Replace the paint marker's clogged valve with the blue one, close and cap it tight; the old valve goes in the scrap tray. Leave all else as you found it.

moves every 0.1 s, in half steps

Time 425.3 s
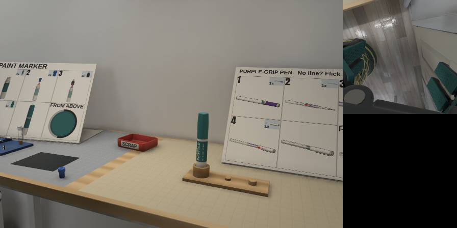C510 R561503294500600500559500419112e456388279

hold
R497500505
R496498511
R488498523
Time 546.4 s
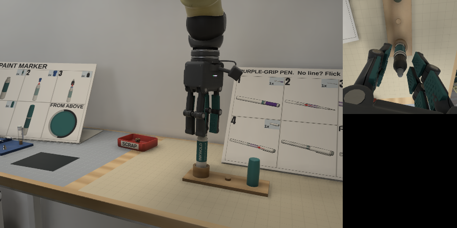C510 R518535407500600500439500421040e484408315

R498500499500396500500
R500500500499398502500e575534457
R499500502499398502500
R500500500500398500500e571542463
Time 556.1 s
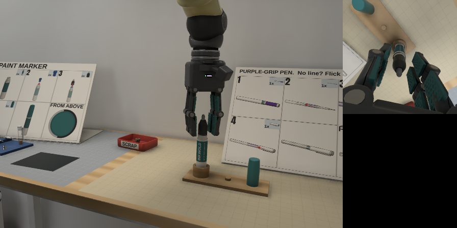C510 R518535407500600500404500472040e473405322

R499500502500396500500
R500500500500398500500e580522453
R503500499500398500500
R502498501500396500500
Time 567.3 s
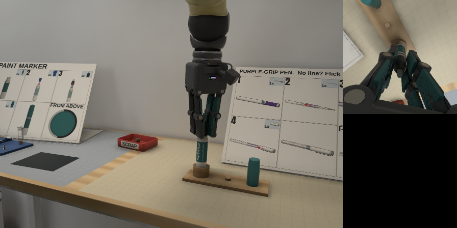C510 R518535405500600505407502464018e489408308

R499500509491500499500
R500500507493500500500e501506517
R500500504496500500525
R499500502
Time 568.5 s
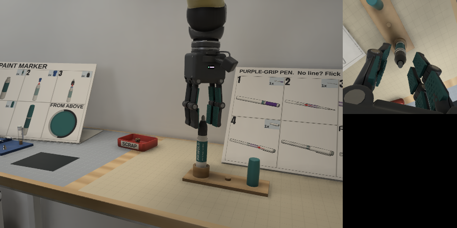C510 R518529407500600500407500464043e486407311

R499462502
R496476502
hold
hold
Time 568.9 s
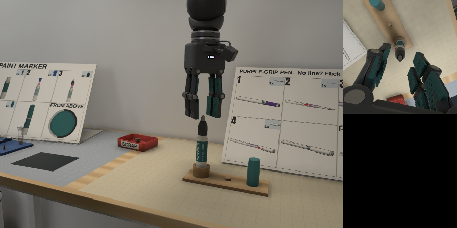C510 R518525407500600500407500464043e485406309

hold
R498488499500498500500
R504478498500496500500
R523480488500494500500
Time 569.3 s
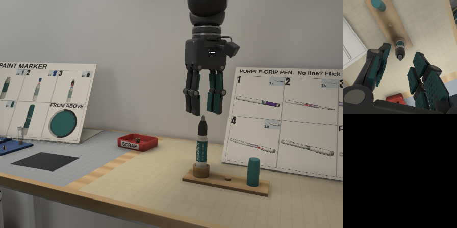C510 R519522406500600500408500462043e485405308

R546488479500490500500e532510470
R567496466500488500500
R580506460500488500500
R579516461500488500500e552524468
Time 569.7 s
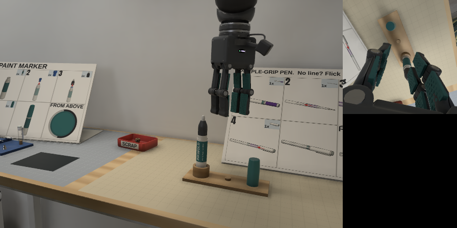C510 R534522399500600500411500454043e493408301

R575528466500488500500
R557552476500486500500
R535570488498486499500e540534508
R516578496498488499500
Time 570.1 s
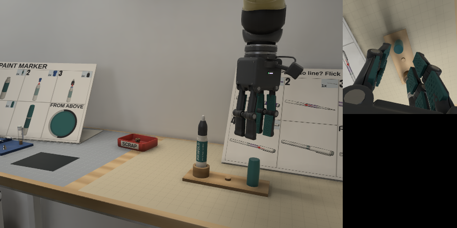C510 R545534395500600500417499445043e504415298

R504574498500490500500
R500554500501492498500
R501532503
R502514501
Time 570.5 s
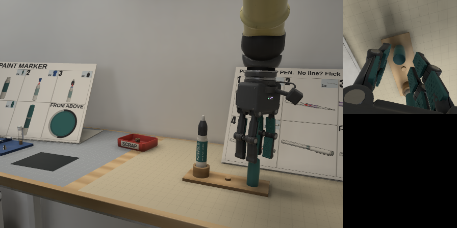C510 R546545395500600500419500441043e507420302

hold
hold
R499498502500498500500
hold
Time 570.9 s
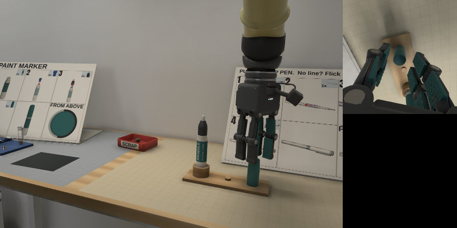C510 R546545395500600500420500440043e508420303

R500500500
R500500500500500500503
R500508500500500500503e508506498
R500516500500502500496
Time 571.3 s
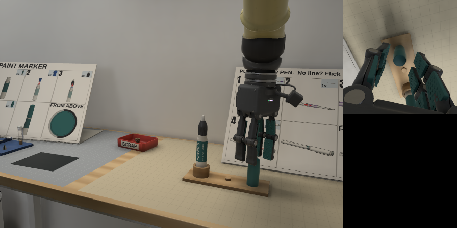C510 R546546395500600500420500440046e508421302

R500526500
R500532500500500500500
R500534500
R502532501500500500496
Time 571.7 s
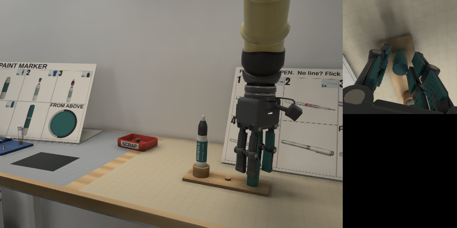C510 R546554395500600500419500441037e510423305

R500524500
R500516500e509508501
R498508499
hold
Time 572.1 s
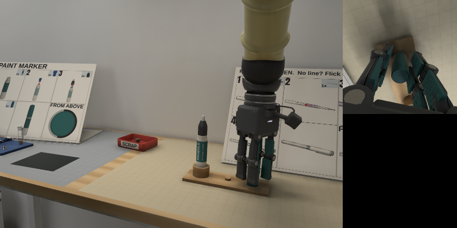C510 R546557394500600500419500441035e512425306

hold
R499500502500500500465
R500500500
hold
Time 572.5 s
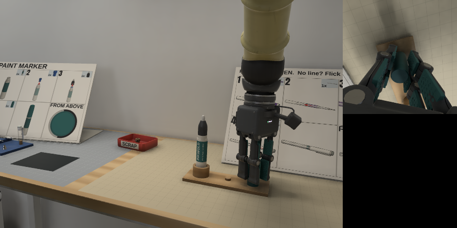C510 R546557394500600500419500441023e512425306

hold
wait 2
R500494500
R499488502
R499480502
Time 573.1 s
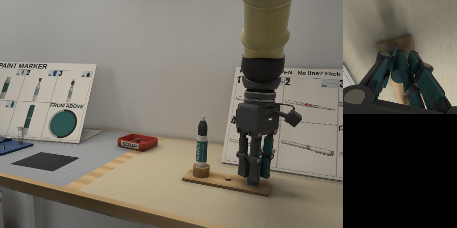C510 R546555395500600500419500441023e511424306

R498472499
R498472499500498500500
R500474500500494500500
R501466503500492500500e499492483
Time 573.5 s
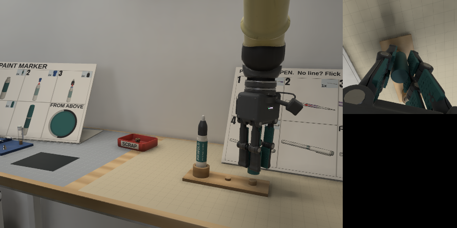C510 R546550394500600500421500439023e510422304

R500450504500488500500
R500432504500484500500
R500420504500482500500e492484467
R500416500500480500500
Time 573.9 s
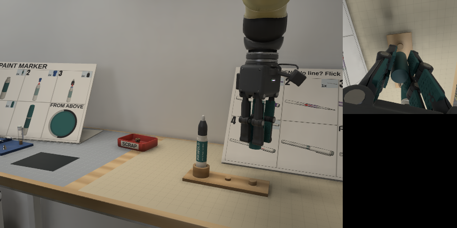C510 R546534395500600500429500429023e508419298

R498416499500480500500e493484465
R487420506499480502500
R470430515499480502500
R448452520498480499500e481482496
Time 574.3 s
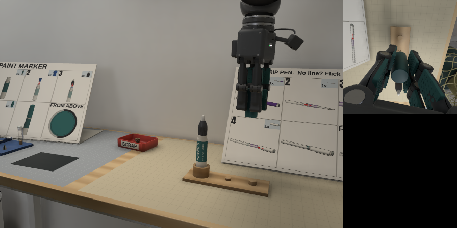C510 R541517397500600500441500419023e505415292

R432470524498480499500
R426488530500480500500
R427500533502480501500
R435500531499484502500e487496518
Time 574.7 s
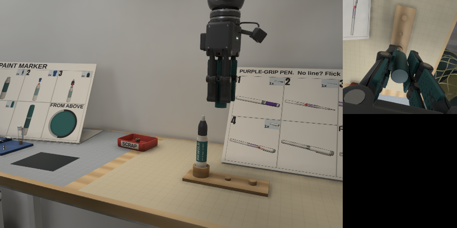C510 R525515403501600500454500411023e500411295

R446498524499486502500
R465498516502490501500
R478500510502494501500
R488504504
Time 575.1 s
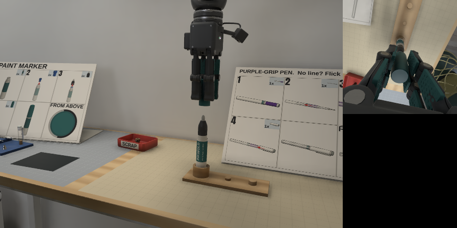C510 R518515407500600500460500408023e498411297

R496512502
R500518500
R500522500
R500524500e509508505
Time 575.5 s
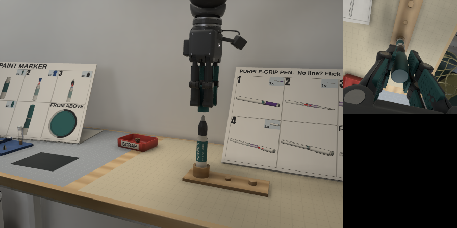C510 R518519407500600500460500408023e499411299

R498524499
R501520498
R501512498
R500506500
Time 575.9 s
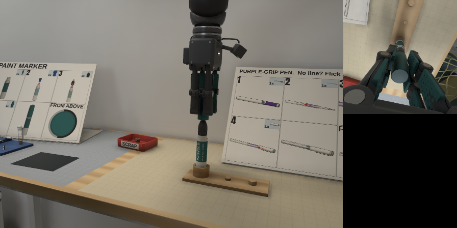C510 R518523407500600500460500408023e500413300

hold
hold
hold
R498502499
R498508499
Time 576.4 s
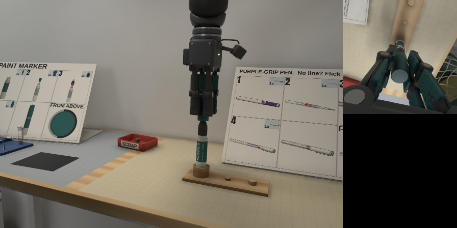C510 R518523406500600500460500408023e500413300

R498512499
R498516499
R497516501
R497516501
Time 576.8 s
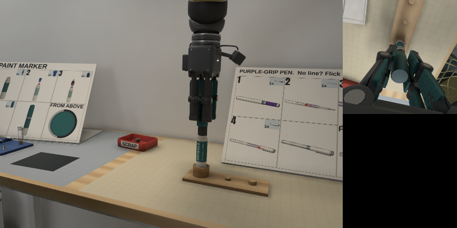C510 R518527406500600500460500408023e500413301

R498516499e507506504
R500516500
R500516500
R500514500
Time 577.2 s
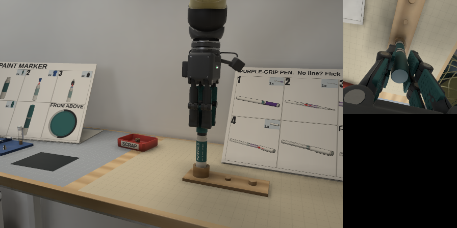C510 R518530406500600500460500408023e501414302

R503510499
R503506499
hold
hold
hold
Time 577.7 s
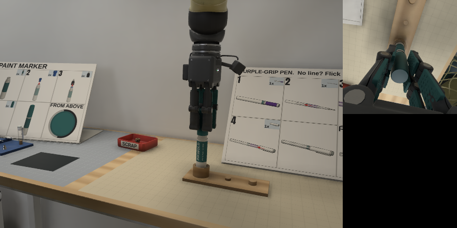C510 R518532406500600500460500408023e502415303

R500500500
hold
R500502500
R500506500
R499508502
R499508502
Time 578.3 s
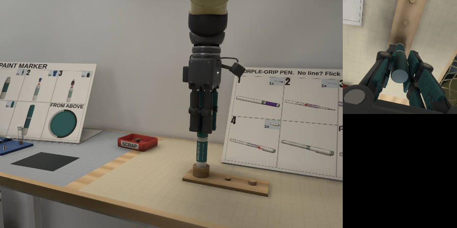C510 R518533406500600500460500408023e502415303

R499508502
R500508500
R498508499
R497512501e506506501
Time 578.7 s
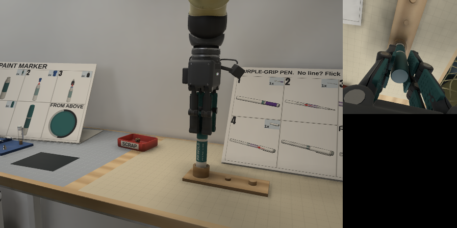C510 R518534406500600500460500408023e502415304

R499514502
R500514500
R500516500
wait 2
R500512500
R500508500
R500502500
R500498500
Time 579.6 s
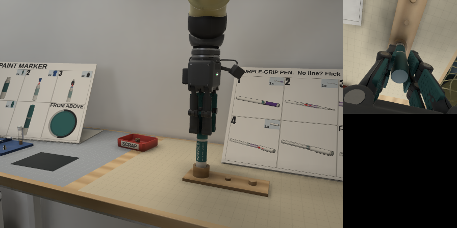C510 R518534407500600500460500408023e502416304

R500494500
R500492500
R500492500
R498496499
